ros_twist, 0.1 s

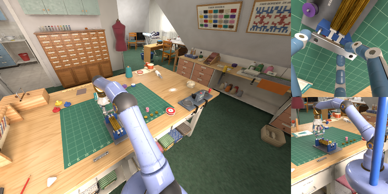R 654 46 129, 0 0 -100, -7 100 0, 48, tips 0 -62 147, 13 11 147, -13 11 147. Camera 15 106 689, 68 -42 -60, -52 -85 0

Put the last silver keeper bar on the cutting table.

twist: {linear: {x: -0.010, y: 0.012, z: 0.038}, angular: {x: 0.00, y: 0.00, z: 0.00}}
gripper: {position: 0.033}
thumb: {thumb_x: 0.000, thumb_y: 0.000, thumb_z: 0.000}
index: {index_x: 0.000, index_y: 0.000, index_z: 0.000}
middle: {middle_x: 0.000, middle_y: 0.000, middle_z: 0.000}
